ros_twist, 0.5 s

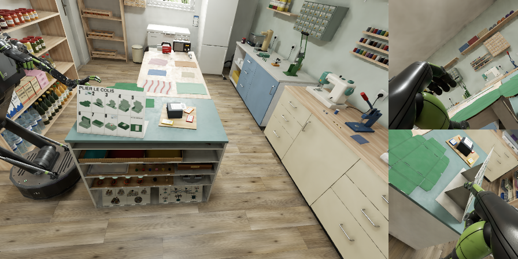R 276 -102 1172, 0 0 -100, 100 0 0, 89, tips 15 -12 123, 26 143 97, 6 40 64, -10 38 59, -21 37 54. L 507 289 905, 90 -3 -43, -43 1 -90, 60, tips 15 -10 124, 21 -84 125, 4 -84 125, -12 -85 122, -27 -84 111. Base. Camera 991 -1276 1701, 21 75 -63, 98 -17 12

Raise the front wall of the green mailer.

right_twist: {linear: {x: 0.000, y: 0.000, z: 0.000}, angular: {x: 0.00, y: 0.00, z: 0.00}}
right_gripper: {position: 0.089}
right_thumb: {thumb_x: 0.000, thumb_y: 0.000, thumb_z: 0.000}
right_index: {index_x: 0.000, index_y: 0.000, index_z: 0.000}
right_middle: {middle_x: 0.000, middle_y: 0.000, middle_z: 0.000}
right_ring: {ring_x: 0.000, ring_y: 0.000, ring_z: 0.000}
right_little: {little_x: 0.000, little_y: 0.000, little_z: 0.000}
left_twist: {linear: {x: 0.032, y: 0.029, z: -0.054}, angular: {x: -0.01, y: -0.42, z: 0.06}}
left_gripper: {position: 0.060}
left_thumb: {thumb_x: 0.000, thumb_y: 0.000, thumb_z: 0.000}
left_index: {index_x: 0.000, index_y: 0.000, index_z: 0.000}
left_middle: {middle_x: 0.000, middle_y: 0.000, middle_z: 0.000}
left_ring: {ring_x: 0.000, ring_y: 0.000, ring_z: 0.000}
left_little: {little_x: 0.000, little_y: 0.000, little_z: 0.000}
cmd_vel: {linear: {x: 0.000, y: 0.000}, angular: {z: 0.000}}
